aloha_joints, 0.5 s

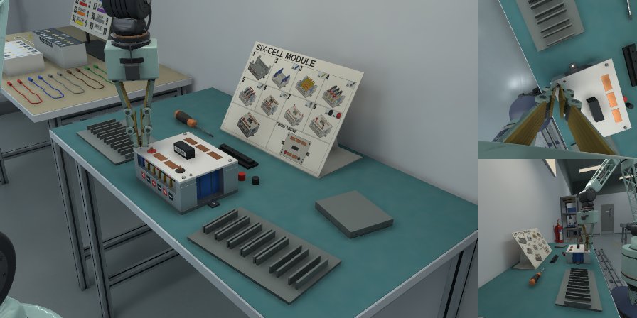R joints 54 19 118 0 42 -26, 390 -489 130, 0 0 -100, -47 -88 0, 8. Torso joints 10. Camera -680 3 668, 71 -53 -46, -60 -80 0
[0.938, 0.338, 2.065, 0.004, 0.740, -0.448, 0.04, 0.010]

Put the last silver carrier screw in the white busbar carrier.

[0.937, 0.341, 2.073, 0.001, 0.726, -0.445, 0.00, 0.010]
